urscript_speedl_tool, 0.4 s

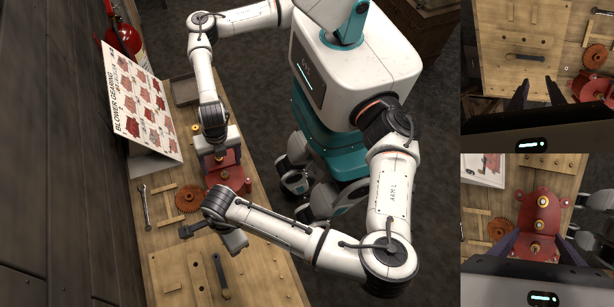R -93 912 523, 0 100 0, 96 0 29, 96. L -64 855 256, 0 100 0, -53 0 85, 44. Base. Camera 1824, -6 85 53, 100 7 0

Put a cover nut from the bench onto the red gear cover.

speedl(in_tool([0.000, 0.002, 0.010, 0.00, 0.00, 0.00]), a=5) # right
rq_move(34) # right
speedl(in_tool([-0.001, -0.001, 0.001, 0.00, 0.00, 0.00]), a=5) # left
rq_move(204) # left
set_base([0.000, 0.000, 0.000])
